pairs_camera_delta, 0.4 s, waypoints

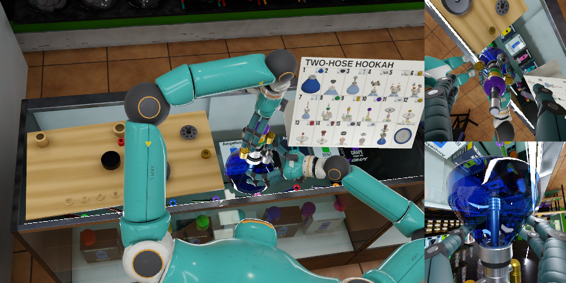R 131 61 1281, -89 -5 45, -31 80 -51, 88, tips 0 -52 146, 12 59 147, -12 46 147. L 131 -42 1132, -7 52 85, 51 -71 48, 126, tips 0 75 145, 12 -74 147, -12 -74 147. Base. Camera 1190, 7 -53 -84

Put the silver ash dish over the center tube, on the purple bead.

R: position x=-1 y=+6 z=+8 rotation rx=-0.6 ry=+0.4 rz=-0.6 grip=-15 thumb thumb_x=+0 thumb_y=+23 thumb_z=-1 index index_x=+0 index_y=-18 index_z=+1 middle middle_x=+0 middle_y=-18 middle_z=-2 | L: position x=-42 y=-4 z=-8 rotation rx=+0.0 ry=+0.8 rz=+1.1 grip=-19 thumb thumb_x=+0 thumb_y=-13 thumb_z=+0 index index_x=+0 index_y=+14 index_z=+0 middle middle_x=+0 middle_y=+12 middle_z=+0 | base forward=+0 left=+0 turn_left=+0.0
